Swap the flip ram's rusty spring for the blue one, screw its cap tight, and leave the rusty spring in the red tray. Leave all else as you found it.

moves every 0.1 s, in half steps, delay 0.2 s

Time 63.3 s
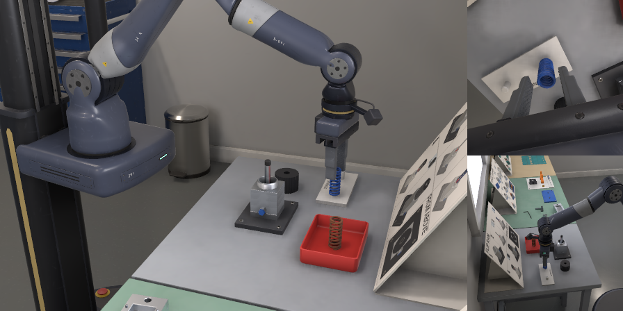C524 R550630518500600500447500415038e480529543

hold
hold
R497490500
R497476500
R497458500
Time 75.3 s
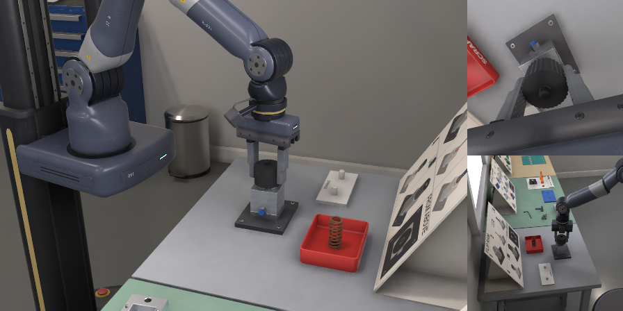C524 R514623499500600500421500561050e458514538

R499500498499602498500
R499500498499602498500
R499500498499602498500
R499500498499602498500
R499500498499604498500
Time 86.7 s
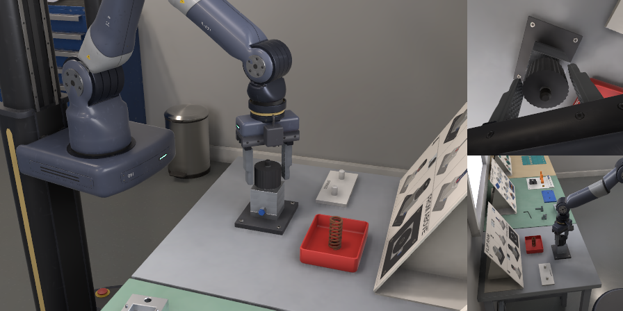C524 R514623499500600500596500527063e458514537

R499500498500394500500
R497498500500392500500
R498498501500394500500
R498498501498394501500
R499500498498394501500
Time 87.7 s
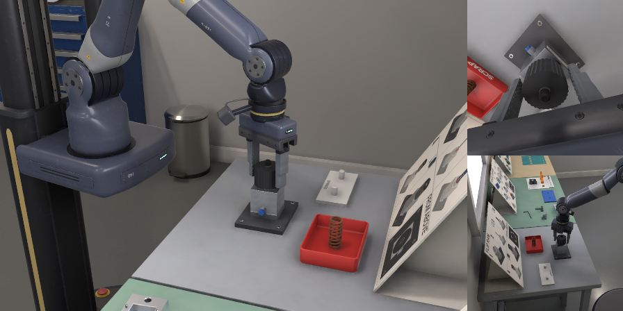C524 R514623499500600500426500568063e458514537

R498498501499440498500
R498498501499478498500
hold
R497500500
hold
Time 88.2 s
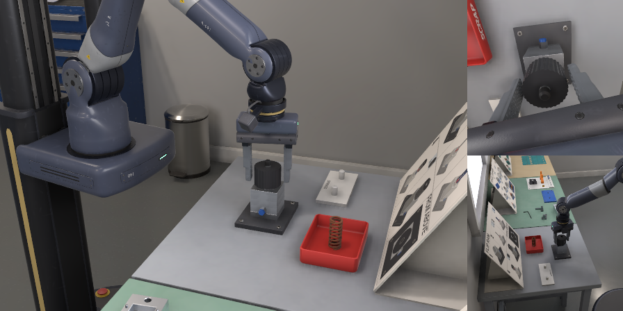C524 R514623499501600500401501516063e458513538

hold
R498498501500500500460
R498498501500500500460
R500500500500500500460
R497500500500500500460
R497500500500500500490
R497500500500500500490
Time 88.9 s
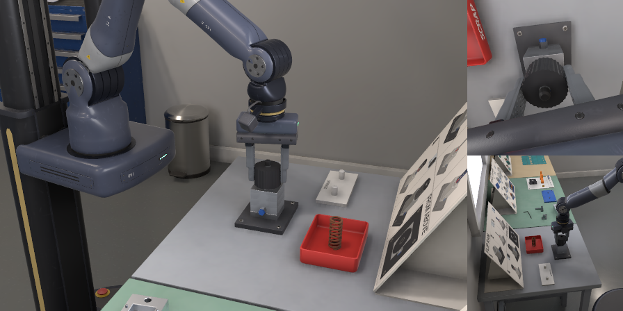C524 R514623499500600500401500516051e458514538

R497500500500526500490
R497500500500570500500
R497500500500598500500
R497500500500606500500
R497500500500606500500
R497502500502610499500
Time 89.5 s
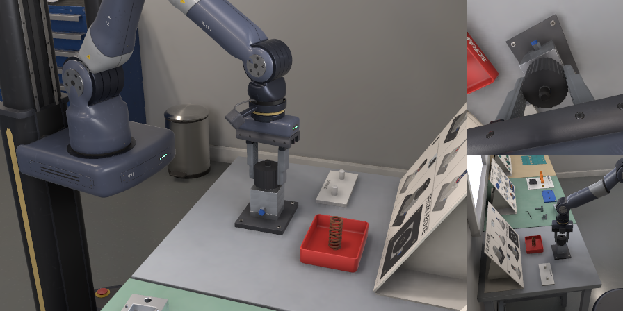C524 R514623499500600500418500558051e458514538

R497502500502610499500
R497502500502608499500
R497502500502606499500
R497502500502608499500
R497502500502608499500
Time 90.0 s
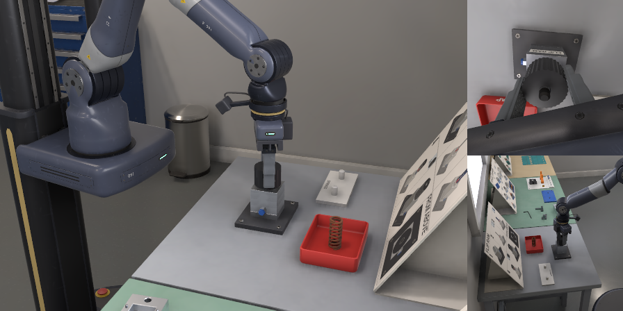C524 R514623499500600500507500600051e458514538

R497502500500608497500
R497502500500610497500
R498502501500608497500
R498502501500608497500
R498502501500606497500
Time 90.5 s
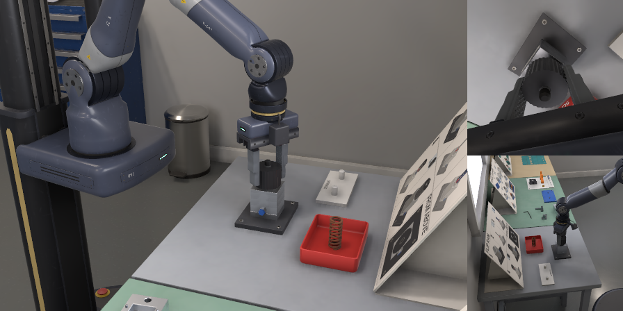C524 R514623499499600500589501545051e458514538

R497502500500608497500
R497502500500608497500
R498502501499610498500
R500502500499610498500
R500502500499608498500
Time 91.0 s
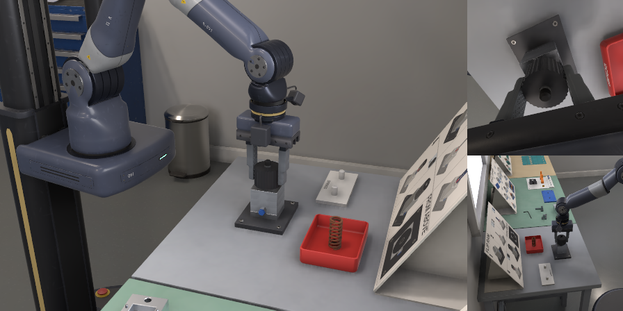C524 R514623499499600500585501447051e458514537

R499502498499606498500
R499502498499608498500
R499502498499608498500
R499502498499584498500
R499502498497542500500
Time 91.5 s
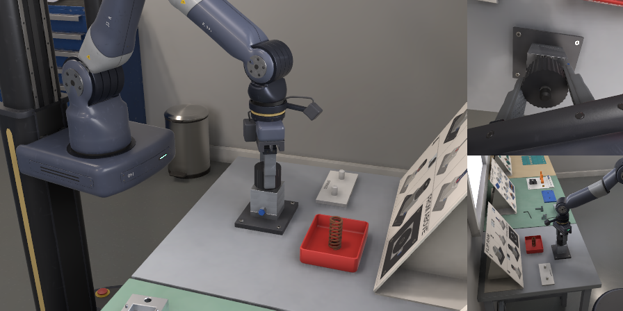C524 R514624499500600501508501400050e458514537

hold
hold
R498500501500500500500
hold
hold
hold
R498498501500500500500
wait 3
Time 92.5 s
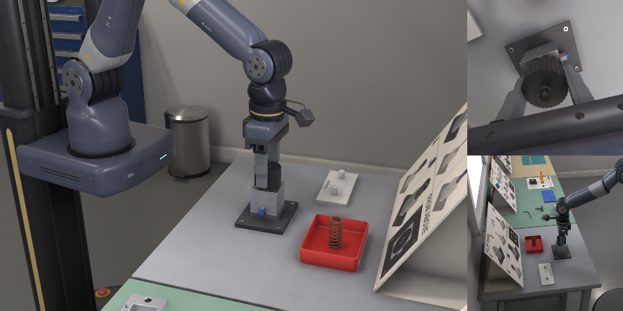C524 R514624499500600501460501409051e458514537

R498498501500498500512
R499500498497488500500
R499500498497474500500
R497500500500442500500
R497498500500410500500
R498498501500396500500
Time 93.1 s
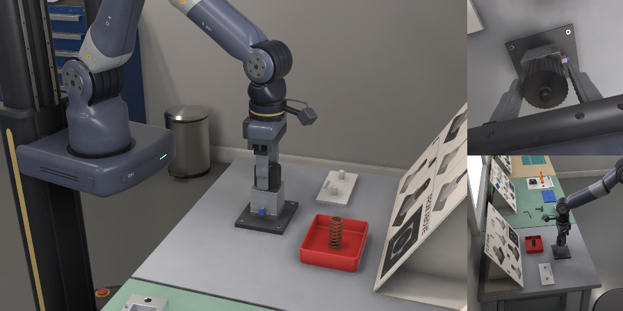C524 R514624499500600500474500403063e458514538

R498498501500396500500
R500500500500396500500
R499500498500394500500
R497498500500394500500
R497498500498392501500
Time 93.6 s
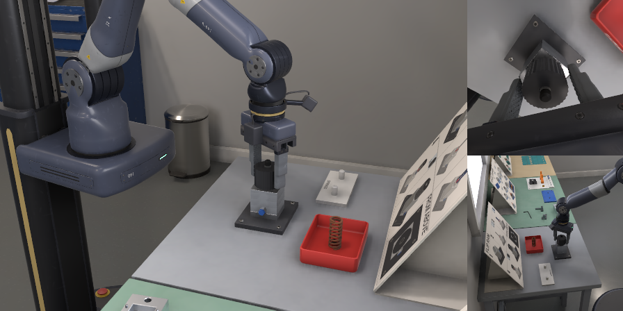C524 R514624499500600500566500425063e458514537

R498498501498394501500
R498500501500396500500
R498500501500394500500
R497498500500392500500
R498498501500394500500
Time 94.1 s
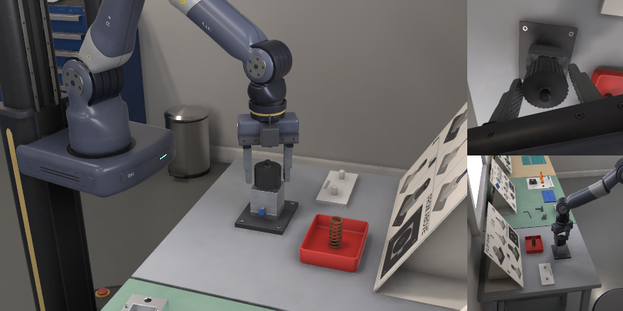C524 R514624499500600500599500516063e458514538

R500498500500396500500
R500500500498394501500
R497500500498394501500
R497498500500394500500
R497498500500394500500
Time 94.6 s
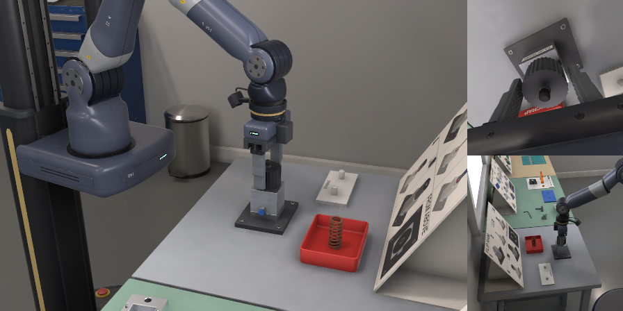C524 R514624499500600500538500593063e458514538

R498500501498396501500
R498500501498394501500
R498498501500394500500
R497498500500394500500
R497498500500394500500
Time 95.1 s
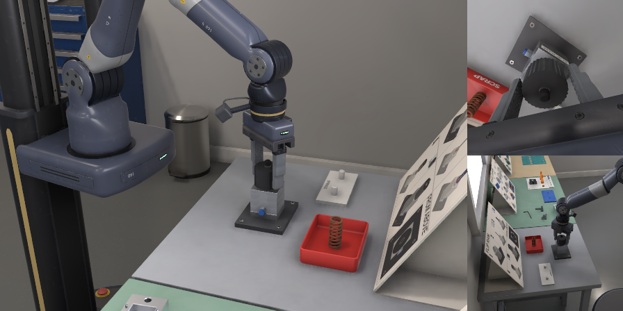C524 R514624499500600500442500581063e458514538

R500500500500402500500
R500500500500440500500
R498498501500480500500
R497498500
hold
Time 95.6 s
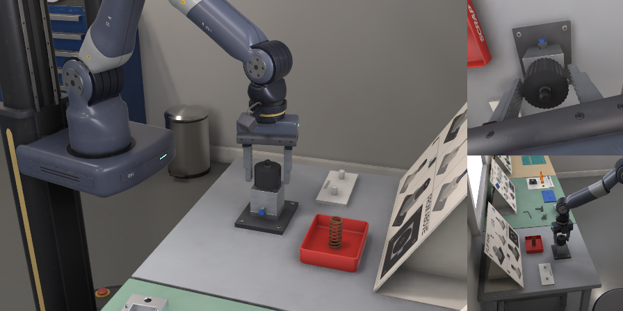C524 R514624499500600500401500517063e458514537

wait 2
R498498501500500500460
R498498501500500500460
R500498500500500500460
R497500500500500500460
R497500500500500500490
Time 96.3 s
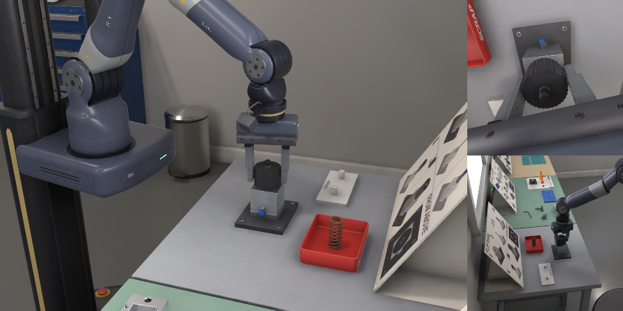C524 R514624499500600500401500517052e458514537

R497500500500500500490
R497500500500524500490
R497500500500568500500
R498500501500598500500
R498500501500606500500
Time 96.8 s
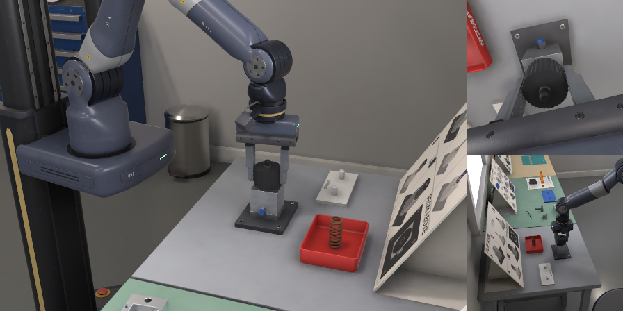C524 R514624499500600500405500531052e458514537

R498500501500608500500
R498500501500608500500
R497500500500608500500
R497500500500608500500
R497500500500606500500
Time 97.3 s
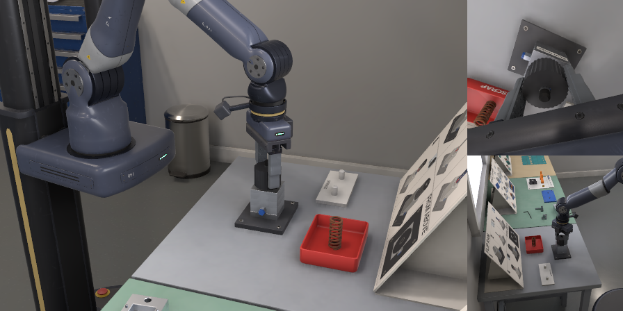C524 R514624499500600500477500597051e458514537

R498500501499608498500
R498500501499608498500
R498500501499608498500
R499500498499608498500
R499500498499608498500
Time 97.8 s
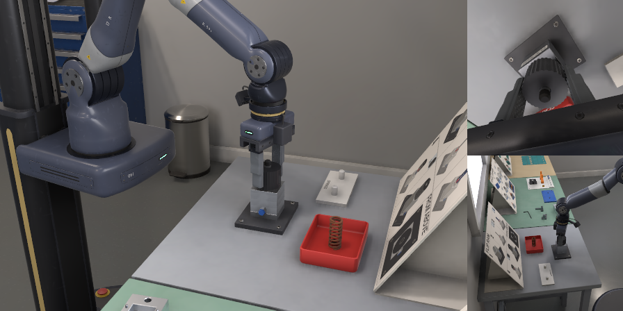C524 R514624499500600500571500570052e458514537

R499500498499608498500
R498500501499608498500
R498500501499608498500
R497500500499608498500
R497500500499608498500
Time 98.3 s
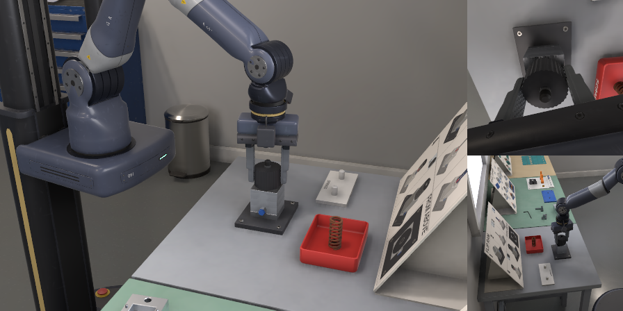C524 R514624499500600500597501475052e458514537

R497500500499608498500
R497500500499608498500
R497500500499608498500
R497500500499608498500
R497500500499606498500
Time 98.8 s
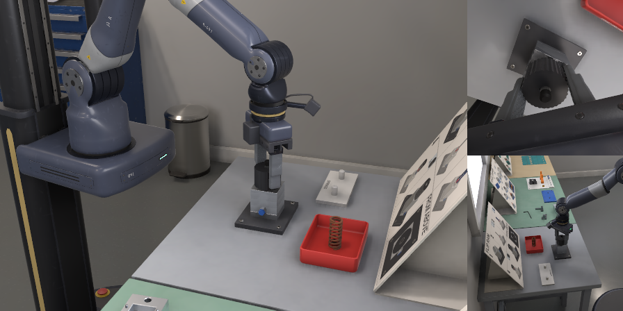C524 R514624499500600501528501404051e458514537

R497500500499584498500
R497500500497540500500
hold
hold
R497500500497490500511
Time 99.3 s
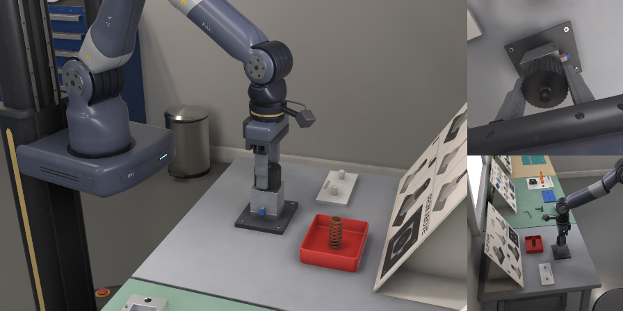C524 R514624499500600501461501408051e458514537

R497500500497474500500
R500498500497442500500
R500498500500410500500
R498498501500396500500
R497498500500394500500
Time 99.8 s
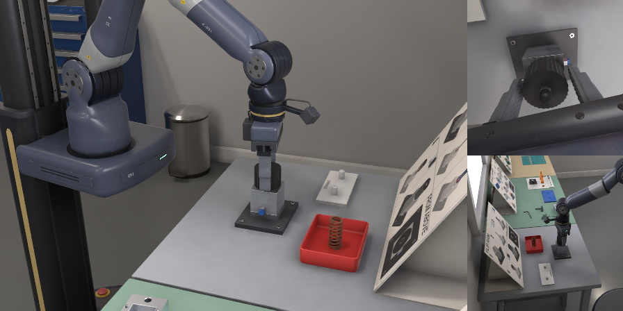C524 R514624499500600500492500400062e458514537

R498498501500394500500
R500498500500394500500
R500498500500394500500
R497500500500396500500
R497500500500396500500
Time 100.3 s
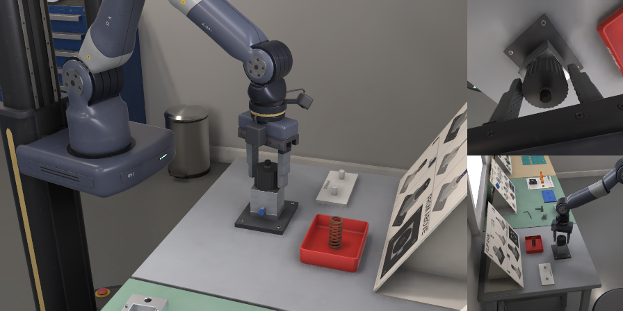C524 R514624499500600500574500433062e458514537

R497498500498394501500
R498498501498394501500
R498498501500394500500
R497500500500394500500
R497500500500396500500
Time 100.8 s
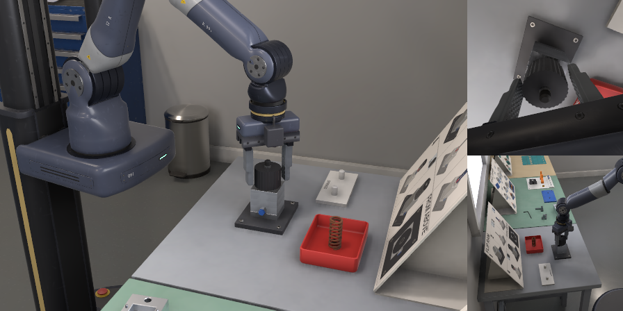C524 R514624499500600500593500537062e458514538

R498498501500396500500
R500498500500394500500
R500500500498394501500
R497500500498394501500
R497498500500394500500
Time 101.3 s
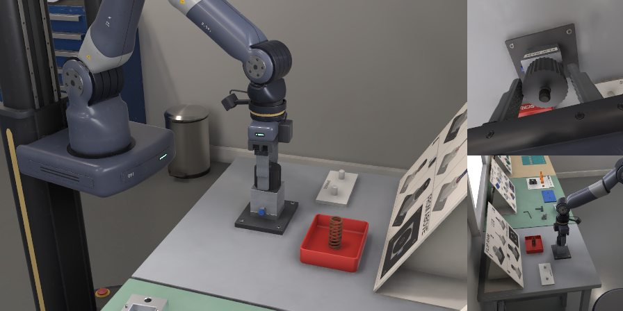C524 R514624499500600500518500598062e458514537

R497498500500394500500
R498498501498396501500
R498500501498394501500
R498500501500394500500
R497498500500402500500
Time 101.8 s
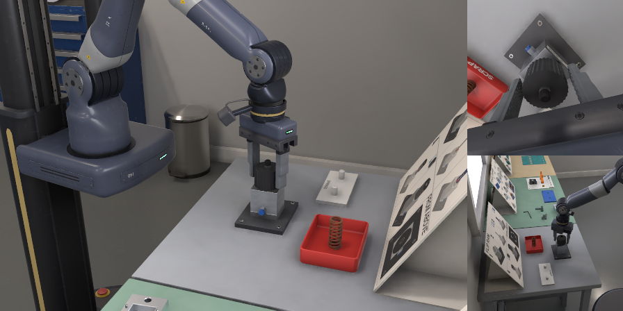C524 R514624499500600500426500568062e458514537

R497498500500438500500
hold
R500500500
hold
hold
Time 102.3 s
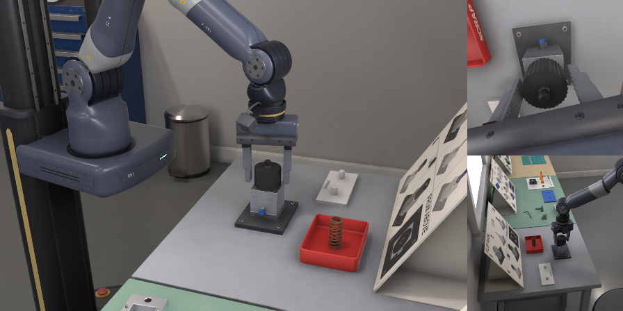C524 R514624499500600500401500517062e458514537

hold
R498498501500500500460
R498498501500500500460
R497498500500500500460
R497498500500500500460
R497498500500500500490
R497498500500500500490
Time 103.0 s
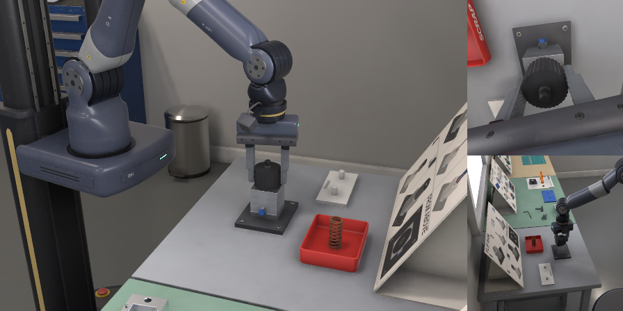C524 R514624499500600500401500517051e458514537

R497498500500522500490
R497498500500564500500
R497500500500594500500
R497500500500602500500
R497500500500602500500
R497500500500602500500
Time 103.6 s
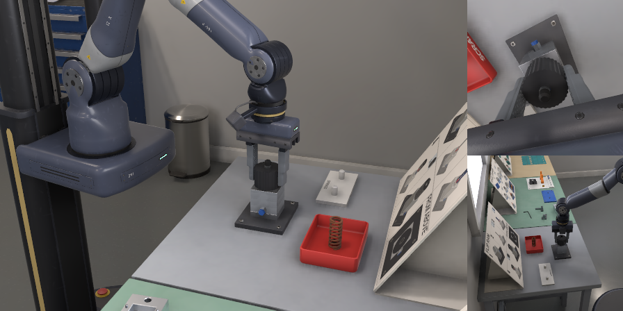C524 R514624499500600500417500556051e458514537

R497500500499600498500
R497500500499600498500
R497500500499604498500
R497500500499604498500
R497500500499602498500
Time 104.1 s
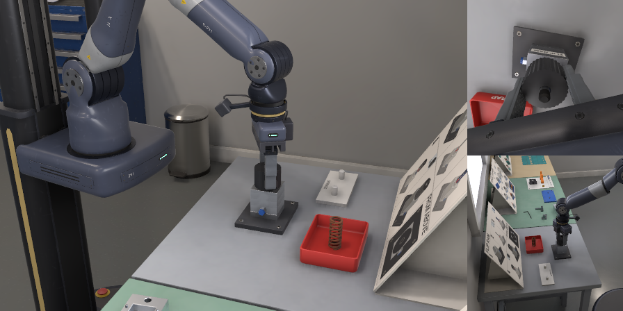C524 R514624499500600500498500600051e458514537

R497500500499600498500
R497500500499602498500
R497500500499602498500
R498500501499602498500
R498500501499602498500
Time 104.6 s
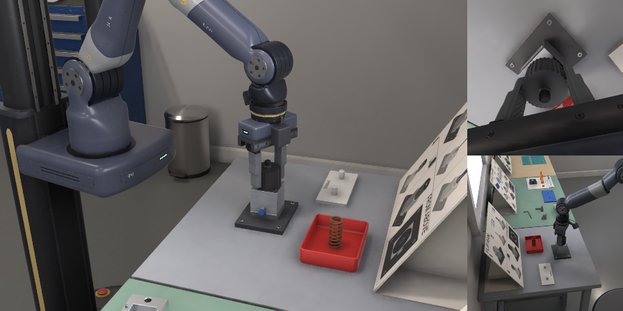C524 R514624499500600500582500557051e458514537

R498500501499602498500
R498500501499602498500
R498500501499602498500
R498500501499602498500
R498500501499590498500
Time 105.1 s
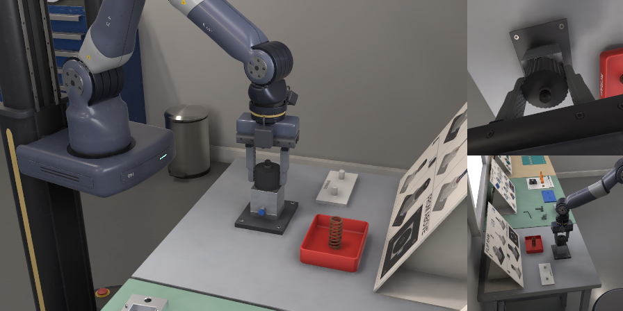C524 R514624499500600500596501473051e458514537

R498500501499566498500
R498500501499552498500
R498500501499546498500
R500500500499546498500
R500500500497546500500
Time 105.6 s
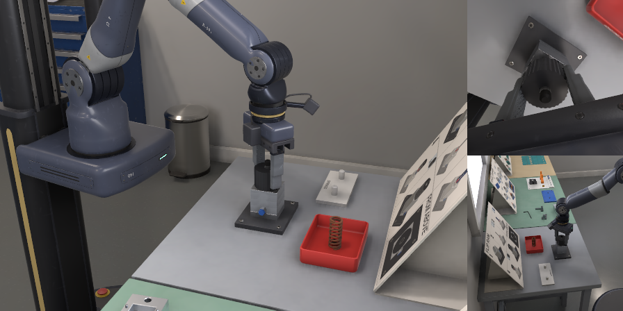C524 R514624499500600501544501410051e458514537

R500500500497540500500
R500500500497528500500
R500500500497520500500
R498498501500500500500
hold
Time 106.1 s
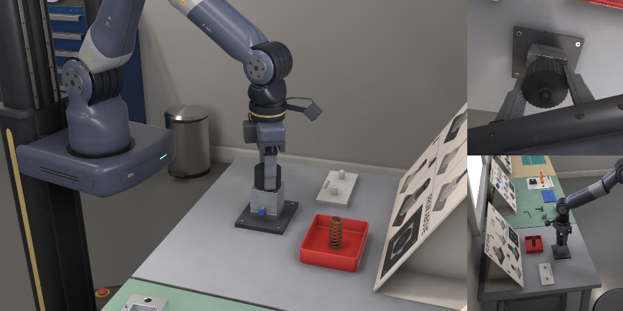C524 R514624499500600501511501401051e458514537

hold
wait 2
R497498500500498500539
R497494500
R497478500
R498458501
